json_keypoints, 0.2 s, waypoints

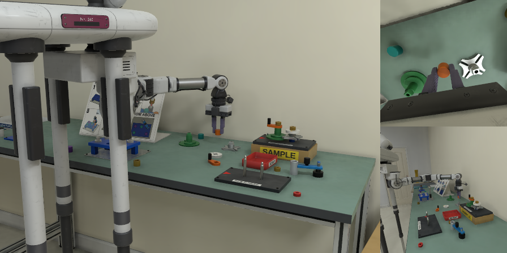R 871 74 66, 0 0 -100, 22 -97 0, 27. Base. Camera -621 -1086 500, 73 65 -21, 67 -75 1
{"arm": {"points": [870.1, 73.9, 185.8, 865.3, 96.9, 65.8, 875.8, 51.5, 65.7]}, "base": [0.0, 0.0, 0.000]}

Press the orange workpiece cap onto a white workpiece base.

{"arm": {"points": [862.9, 76.2, 218.6, 860.7, 86.0, 98.6, 865.2, 66.5, 98.6]}, "base": [-0.3, 0.1, 0.000]}
